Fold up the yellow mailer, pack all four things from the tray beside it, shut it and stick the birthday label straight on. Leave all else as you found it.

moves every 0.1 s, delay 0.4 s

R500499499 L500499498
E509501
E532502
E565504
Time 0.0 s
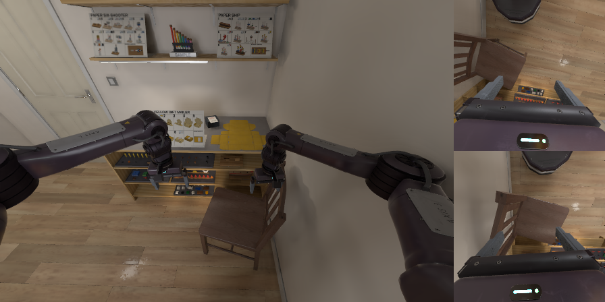C540 R542648352500600500401500490110e593566301 L443633346500600500401500490110e401551287 E494540

E598505
E624507
E636508
E634508
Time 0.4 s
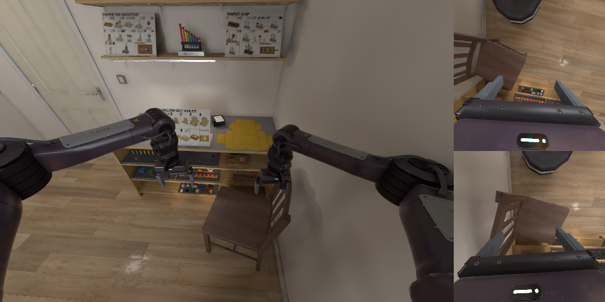C541 R551648349500600500400500497110e598566294 L452632350500600500400500497110e405551294 E499540

E619507
E590505
E554503
hold
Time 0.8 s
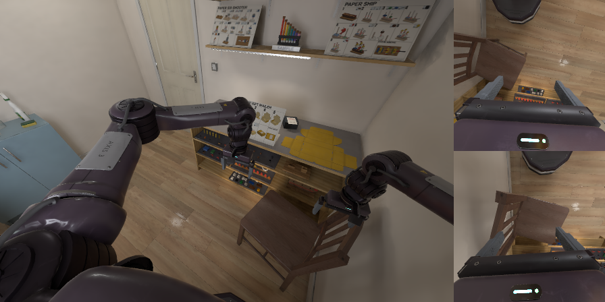C543 R610647299500600500416500554110e618565228 L529632356500600500416500554110e459550336 E533542

hold
hold
hold
hold
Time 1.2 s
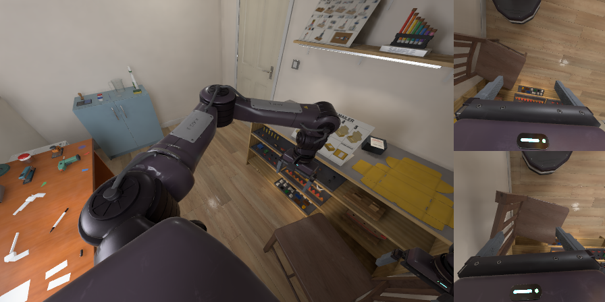C544 R627647262500600500437500577110e612565192 L566631341500600500437500577110e494550344 E551543

hold
E499501
E484503
E456509
E422515
E392522
E372526
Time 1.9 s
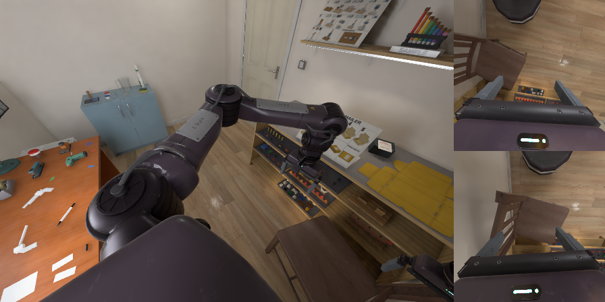C544 R627647261500600500437500578110e612565191 L567631340500600500437500578110e495550344 E551543

E364527
E371525
E390522
E422516
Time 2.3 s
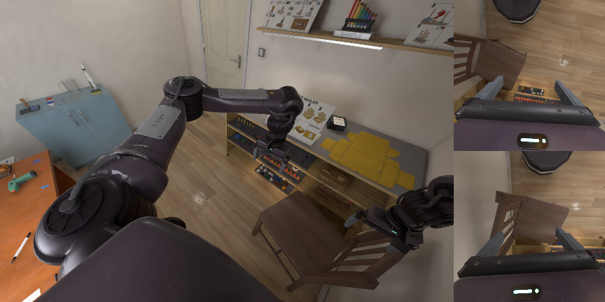C547 R613646295500600500418500558110e618564223 L534630355500600500418500558110e463549338 E535546

hold
hold
hold
hold
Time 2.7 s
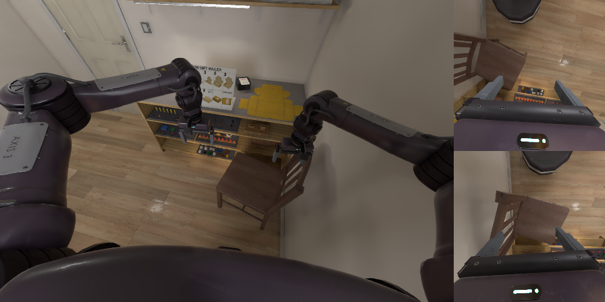C553 R560644347500600500400500505110e603561289 L461628355500600500400500505110e410547303 E503553

hold
hold
hold
B501503497
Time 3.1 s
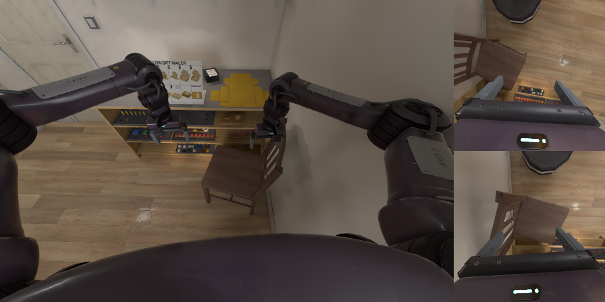C555 R542643355500600500401500490110e593561304 L443627348500600500401500490110e400546289 E494554

B505513488
L499500499 B511526474
B516538462
B517543458
B516540462
B512529472
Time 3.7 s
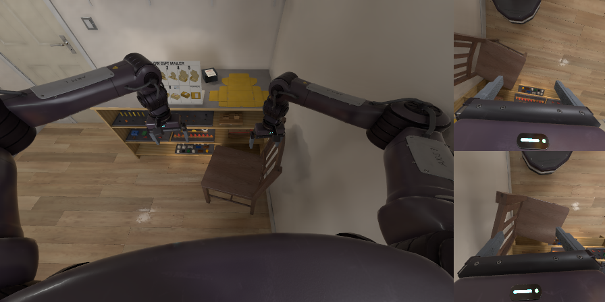C555 R541643355500600500401500490110e591561305 L442627348499600500401499490110e399546290 E494554

B506514486
hold
hold
R503499497
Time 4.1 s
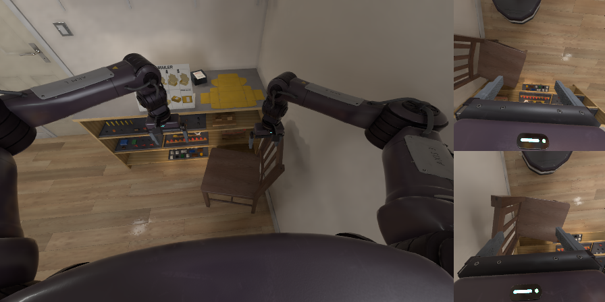C555 R542643355500600500401500489110e593561304 L443628348500600500401500490110e402546289 E494554

hold
hold
hold
hold
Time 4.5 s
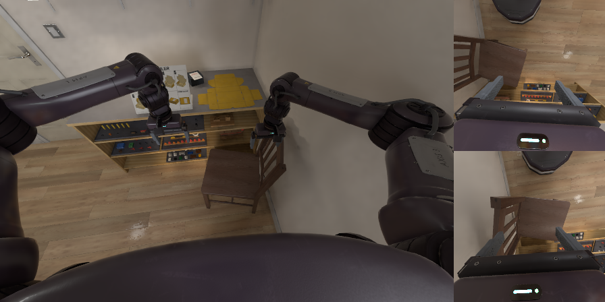C555 R542643355500600500401500490110e593561304 L444627348500600500401500490110e401546289 E494554

hold
hold
R497506498507501500490e503500498 L501509499507501500490e494502496
R491514499513502500500e508500495 L500520501513502500500e485506490
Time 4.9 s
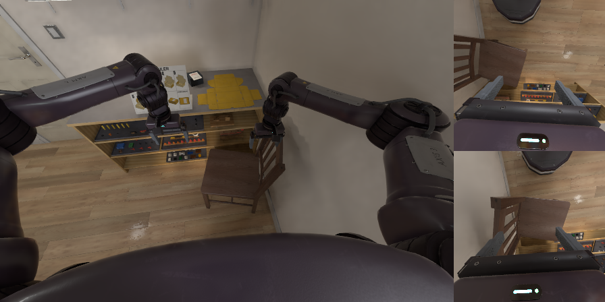C555 R542643355500600500401500490110e593561304 L443628348500600500401500490110e401546289 E494554

R488516497516502500500e509504494 L499524500515502500500
R488514497516502500500 L500523501516502500500
R490514498516502500500 L501522501516502500500
R490515500516502501500 L502521501516502500500
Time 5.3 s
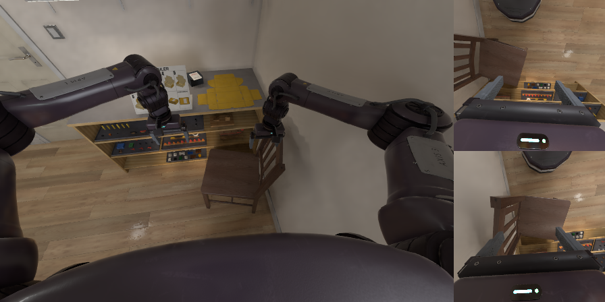C555 R540646355500600507400501491110e594561303 L443631348500600506400500491110e396547286 E494554

R491515499515502501500 L503521500516502500500
R491514498515502500500 L503521499516502500500
R489514497516502500500 L502522499516502499500e490512488
R488514497516501500500 L501522500516502499500e492512489
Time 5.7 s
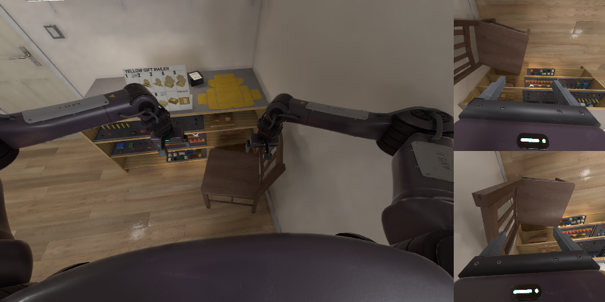C555 R536652355501595530400503494100e599564300 L443640350500595530400502494100e390553281 E494554

R489514497516501501500 L502521500516503500500
R490514497516502501500 L502520500516503500500
R490513497516502500500 L503520500516502500500
R490513498516502500500 L502520500516502500500
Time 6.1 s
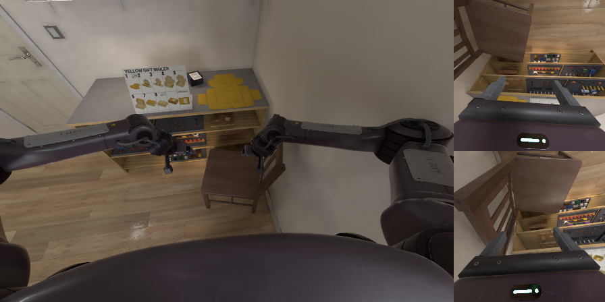C555 R532658355502587549400503498100e599569299 L444649350501587549400503497100e386558276 E494554

R491512498516502500500 L502520500516502500500
R491512497516501500500 L501520500516503500500e510526503
R491513496516501500500 L501520500517503500500e513533502
R491512497516502501500 L501519499517502500500e517536503
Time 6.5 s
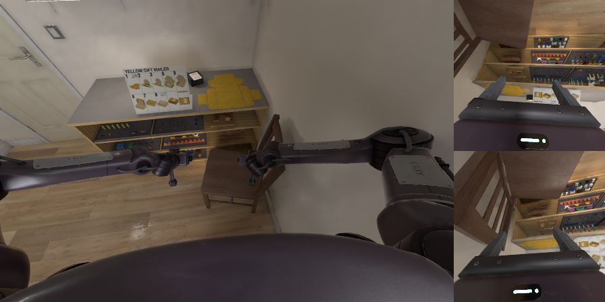C555 R527665354503571570400503502100e594574301 L446660351503571570400503501100e384566273 E494554

R491512496515502501500 L502519499517503501500e521539501
R492512496514502500500 L503518499515503501500e522539497
R495507497509501500500 L503510498510501500500
hold
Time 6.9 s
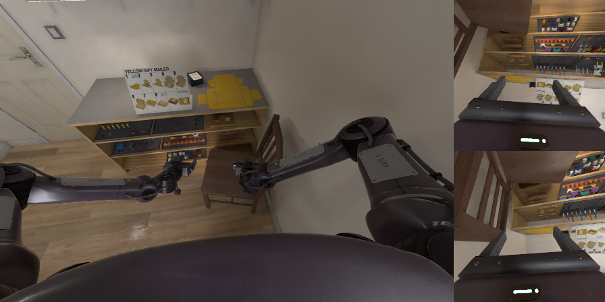C555 R523671353505552585400502505100e576574309 L446669351505553585400502505100e390579274 E494554

R501499499501500500500
L502500499
hold
hold
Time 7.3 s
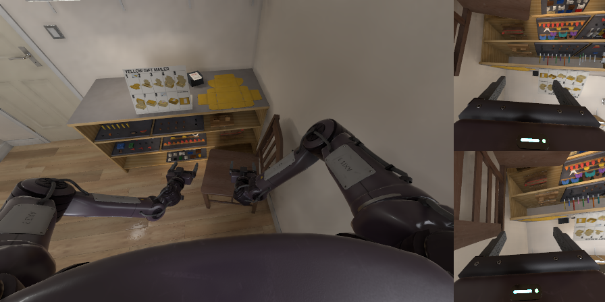C555 R520675352507538592400500507100e565579310 L447675350507538592400500507100e396590273 E494554

hold
R500499498
L501498498
hold
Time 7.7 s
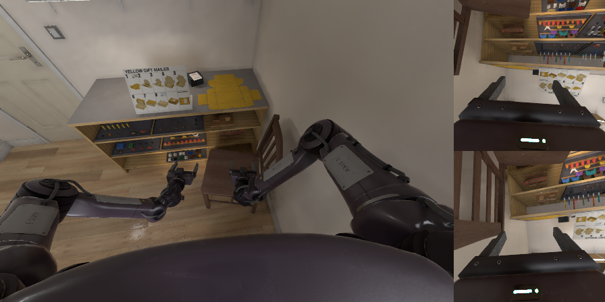C555 R520675352507537593400500507100e564579310 L447675350507538592400500507100e396590273 E494554

hold
hold
hold
hold
hold
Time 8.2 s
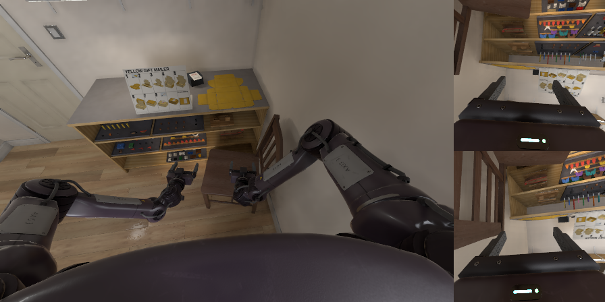C555 R520675352507537593400500507100e564579310 L447675350507538592400500507100e396590273 E494554

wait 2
R501500498
R499504495498500501500
R496511490495500502500
R494518485492500504500
R491524481490500505500
R489528476488500506500e515524486
R489529474487500508500e520529481
R491527474488499509500e521530477
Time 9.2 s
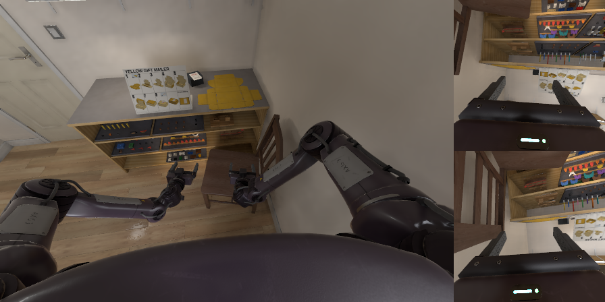C555 R519678350506541591400499507100e565581309 L447675350507538592400500507100e396590273 E494554

R494524477491498509500e522529473
R500520481494498509500e523529469
R508515485498499508500e525527466
R519510490502499506500e525524463
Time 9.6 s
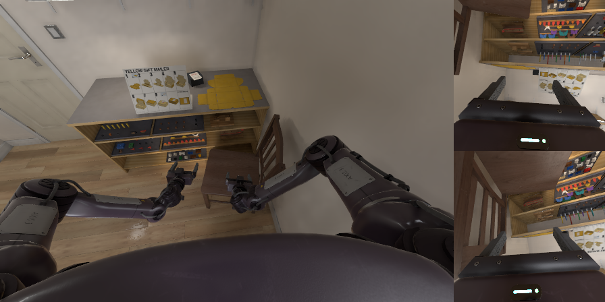C555 R514691339501559581401490509100e573593301 L447675350507538592400500507100e396590273 E494554

R530506493505500503500e525520462
R540501496508501499500e524515462
R548497497511501495500e522512463
R552493496512501493500e520508465
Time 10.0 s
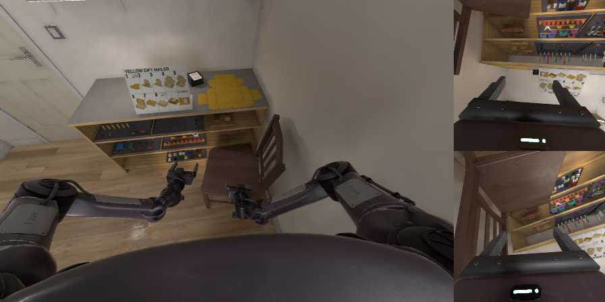C555 R515699331492564576403479508100e583605286 L447675350507538592400500507100e395590273 E494554

R553491495512502491500e518504469
R550489494511502489500e514502474
R544489493509501489500e511501478
R535489494508501491500e509500483
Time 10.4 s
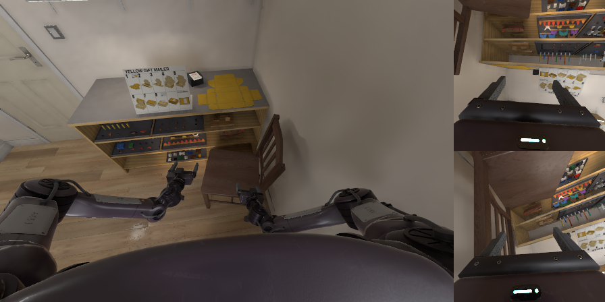C555 R530700330494556583402480507100e591610274 L446675350507538592400500507100e395590273 E494554

R524492495506501493500e505500489
R512495497503501496500e502501494
R504497499
R501499499
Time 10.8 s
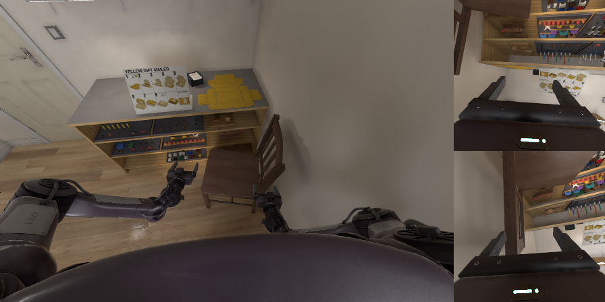C555 R552696328503543590400494507100e598610262 L446675351507538592400500507100e395590273 E494554

hold
hold
L504511489e504513493
L509523478e508526484
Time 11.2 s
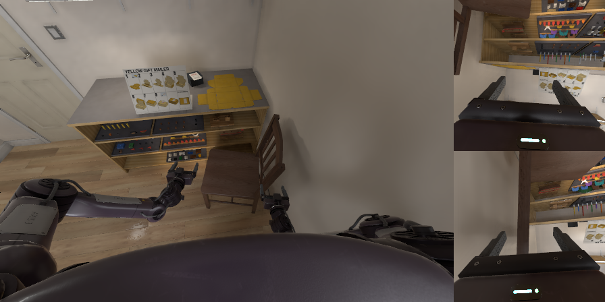C555 R559693327507538592400500507100e600610259 L446675351507538592400500507100e395590273 E494554

L511528474e512530482
L510527476e515526486
L511526477e515525485
L509524478e514522484
L505515485
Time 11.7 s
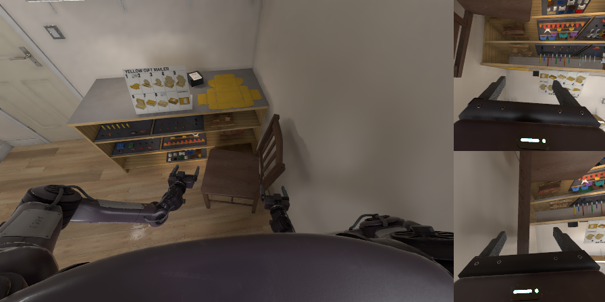C555 R559693327507538592400500507100e600610259 L449682345507538592400500507100e398599268 E494554

hold
hold
hold
hold
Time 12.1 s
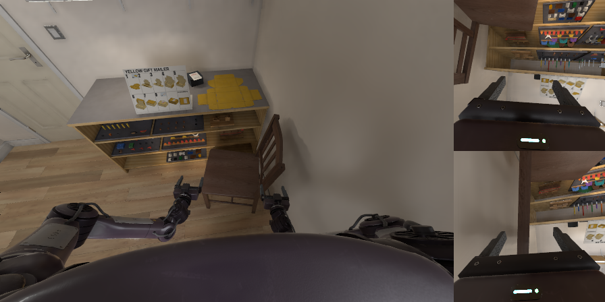C555 R559694327507538592400500507100e600610259 L453692337507538592400500507100e403606263 E494554

hold
L499500499
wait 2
L500499499
hold
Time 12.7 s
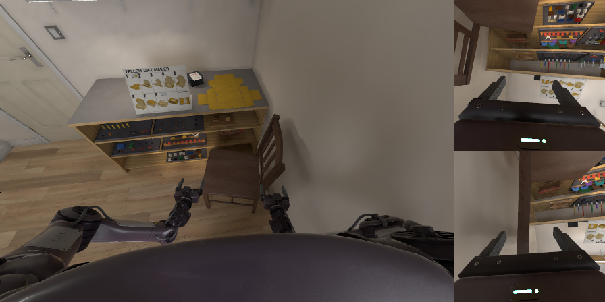C555 R559694327507538592400500507100e600610259 L453693335507538592400500507100e404608262 E494554

hold
R499501499 L500501499
R499504499e499505501 L500504499e500504501
R500507499e500509501 L500507499e499508501
R500510499e501512501 L500510499e499511500
R500513499e500514500 L500513500e500514500
R500516499e500517500 L500517499e500517500
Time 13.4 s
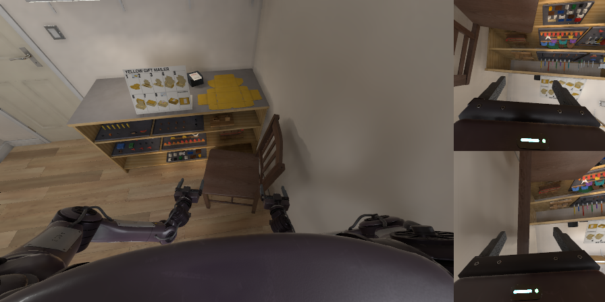C555 R559694327507538592400500507100e600611259 L453694335507538592400500507100e404608262 E494554

R500519499e499520500 L500519499e500520500
R500522499e498522500 L500522499e501521500
R499525499e496523500 L500525499e503523500
R499523500e497522500 L500523499e502522500
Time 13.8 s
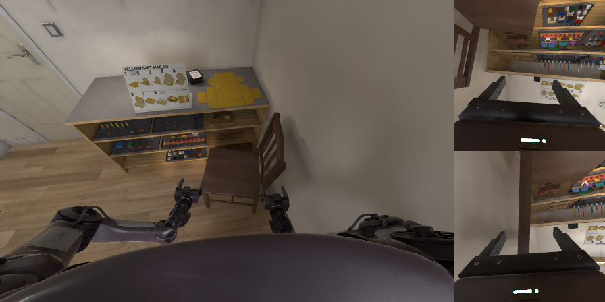C555 R559694327507538592400500508100e600611259 L453693335507538592400500507100e404608262 E494554

R500521499e499521500 L500521499e501521500
R501519499e500520500 L500519499e500520500
R500519499e500520501 L500519499e500520500
R500519500e500520501 L500519499e499519501
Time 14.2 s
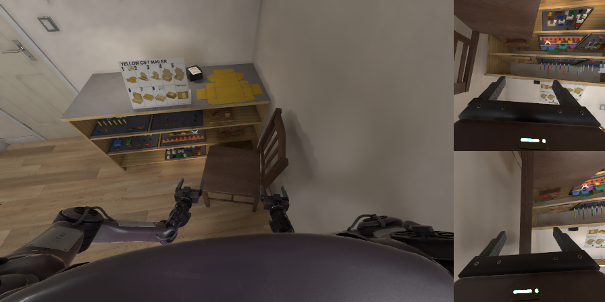C555 R559695327507537592400500508100e599611259 L453695335507538592400500507100e405608262 E494554

R500519499e500521501 L500520499e500520501
R500520499e500521500 L500520500e500521500
R500519499e500520500 L500519500e499520500
R499520499e499521500 L500519499e500520500
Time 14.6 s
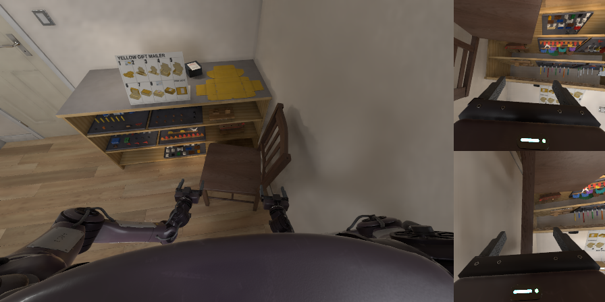C555 R559695327507537592400500508100e599611259 L453695335507537592400500507100e405609262 E494554

R500519500e500520501 L499519499e500519501
R500519500e500520501 L500519499e499520501
R500520499e500521500 L500520500e500521500
R500520499e500521500 L500520499e500521500
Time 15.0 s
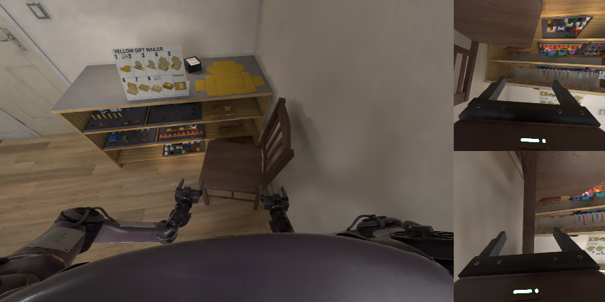C555 R559695327507538592400500508100e599611259 L453695335507538592400500507100e405609262 E494554

R500520499e499521500 L500521499e500521500
R500520499e499521501 L500520499e500520500
R499519499e500520501 L500519499e500520500
R500518500e500520501 L500518499e499519501
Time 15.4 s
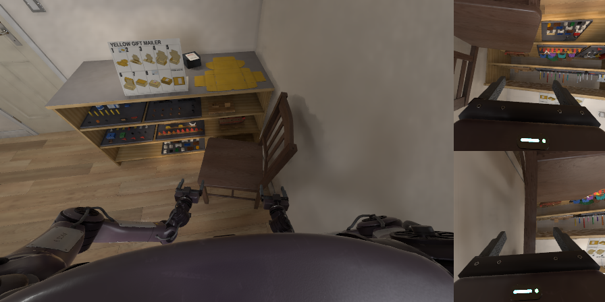C555 R559695327507538592400500508100e599612259 L453695336507538592400500507100e405610262 E494554

R500520500e499521500 L500520500e500520500
R500520499e499521500 L500520500e500520500
R500519499e500520500 L500519499e500520500
R500518499e501519500 L500518499e499519501
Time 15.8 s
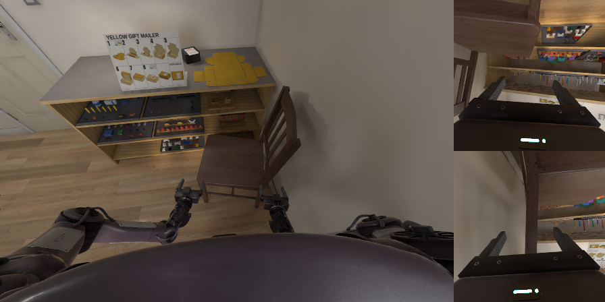C555 R558695327507538592400500507100e599612259 L453695335507538592400500507100e405610262 E494554

R500520499e500521500 L499520499e500520500
R500521499e499521500 L499521500e501521500
R499519500e499520501 L500520499e500520500
R499519500e500520501 L501519499e500520500
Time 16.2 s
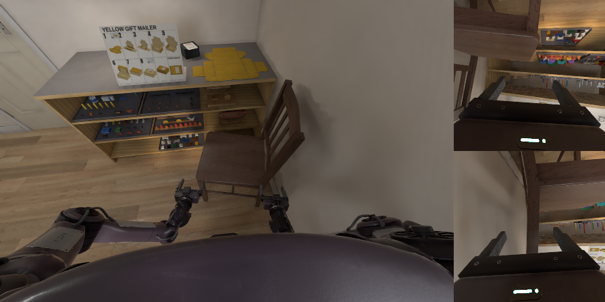C555 R559695327507537592400500508100e599612259 L453695335507538592400500507100e405610262 E494554

R500520500e500521500 L500519499e500520500
R500520499e500520500 L500519500e500520501
R500519499e500520501 L500519500e500520501
R500519499e500520501 L500520499e500520500
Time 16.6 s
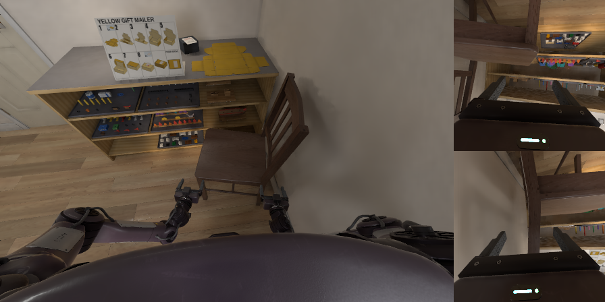C555 R558695327507538592400500507100e599611259 L453695336507538592400500507100e405609262 E494554

R500520500e500520500 L500520499e500520500
R500519500e500520500 L500520499e500520500
R500519499e500520500 L500520500e500520500
R500519499e500520500 L500519500e500520500
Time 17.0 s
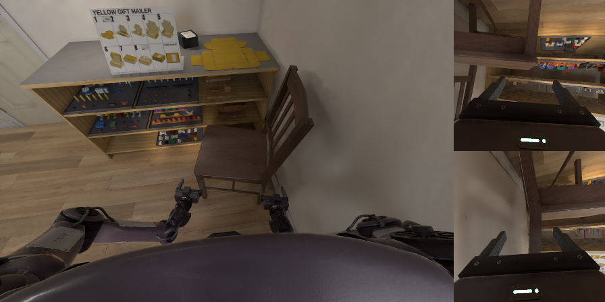C555 R558695327507538592400500508100e599612259 L453695336507538592400500507100e405610262 E494554

R500519499e500520500 L500518499e499519500
R500518500e500520501 L500518499e499519501
R500517500e502519501 L499517500e498519501
R500514500e503518501 L500514500e496517501
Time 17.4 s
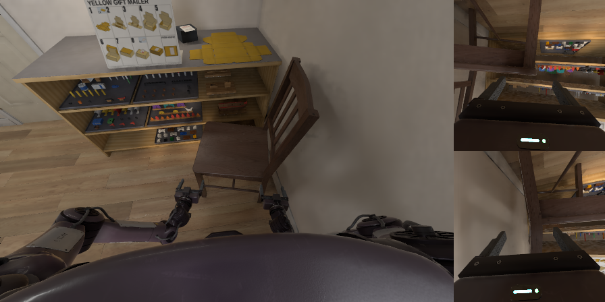C555 R559695327507538592400500508100e599612259 L453695336507538592400500507100e405610262 E494554

R500510499e502513501 L500510499e498513501
R500507499e500508500 L500507499e500508500
R500504500e499505500 L499504500e501505500
hold
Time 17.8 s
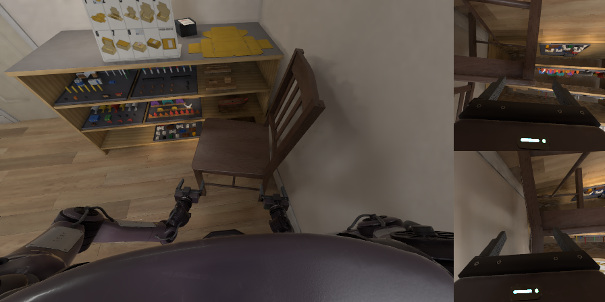C555 R559695327507538592400500507100e599611259 L453694336507538592400500507100e404608262 E494554

hold
R500500499
hold
hold
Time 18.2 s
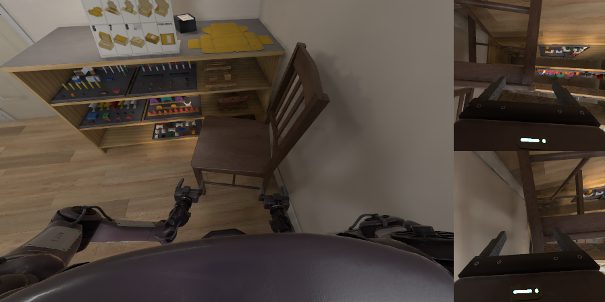C555 R559693327507537592400500508100e600610259 L453693336507537592400500507100e404607263 E494554

R500501500 L500501499
R500505500e499506500 L500506499e501506500
R500512499e500514500 L500513500e500513500
R500520499e499520500 L500520500e500520500
R500525500e497523500 L500524499e503523499
R499524500e497522500 L500524499e503523499
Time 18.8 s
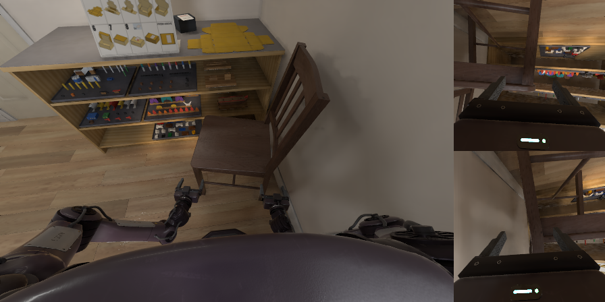C555 R559694328507537592400500508100e600611259 L453693336507538592400500507100e404608263 E494554

R499521499e498521500 L500521500e502521500
R500518499e500519500 L500518500e500519501
R501518500e501519500 L500518499e500519500
R501519500e500520500 L500519499e500520500
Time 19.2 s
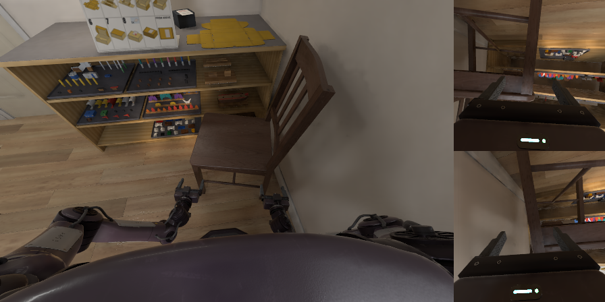C555 R559695327507538592400500507100e599612259 L453695335507538592400500507100e405610262 E494554

R500519499e500520500 L500519500e500520500
R499515499e502518501 L500515500e498518501
R500508500e504512502 L500508500e496511502
hold
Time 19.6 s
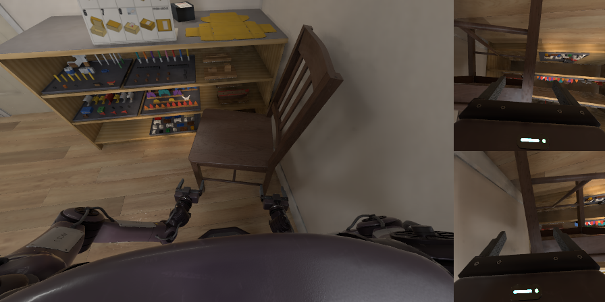C555 R559695328507537592400500508100e599612259 L453695335507538592400500507100e405610262 E494554

hold
hold
hold
R500500501500500500485 L500500501500500500485
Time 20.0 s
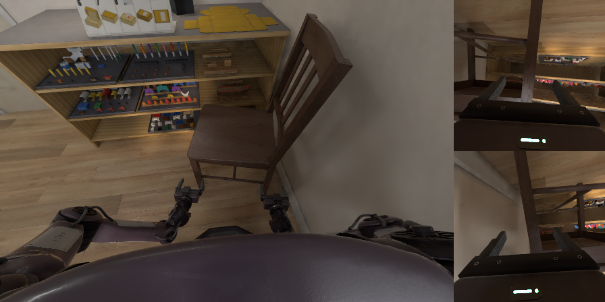C555 R559693327507538592400500508100e600610260 L453693336507538592400500507100e404607263 E494554

R499500512 L502501511
R499501523 L503502522
R498502527 L504502526
R497502527 L504502526500501500500
